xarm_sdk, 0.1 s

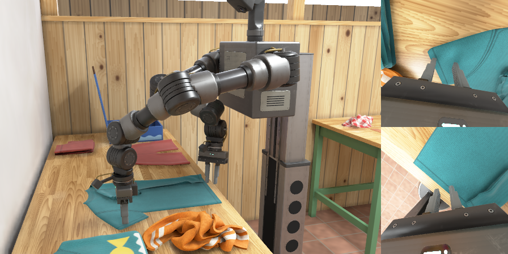R 240 58 50, 13 17 -98, 81 -59 0, 23. L 597 217 24, 0 0 -100, -1 -100 0, 40. Base. Camera 675 1298 590, -26 -93 -24, -96 27 0
right.set_servo_cartesian([240.2, 58.1, 49.6, 180.0, -12.3, 53.7])
right.set_gripper_position(180)
left.set_servo_cartesian([597.1, 217.3, 24.0, 179.8, 0.0, -0.6])
left.set_gripper_position(306)
base.move(0.0, 0.0, 0.0)

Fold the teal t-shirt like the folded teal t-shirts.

right.set_servo_cartesian([245.5, 79.5, 50.9, 180.2, -13.4, 54.6])
right.set_gripper_position(210)
left.set_servo_cartesian([597.3, 217.4, 21.4, 179.8, -0.1, -0.6])
